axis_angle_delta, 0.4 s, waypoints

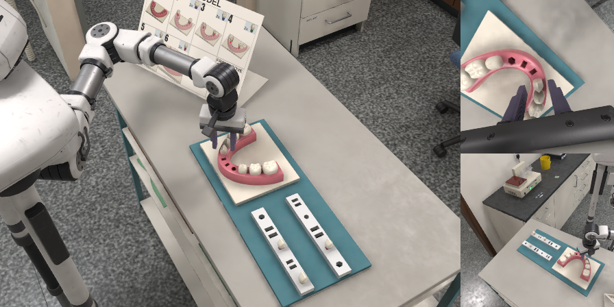R 616 -139 88, 0 0 -100, -59 81 0, 37. Base. Camera -6 -826 1121, 45 48 -76, 72 -70 -1

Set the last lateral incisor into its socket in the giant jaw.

position: -4.9 -15.4 1.9; rotation: 0.01 -0.01 1.00 13.9
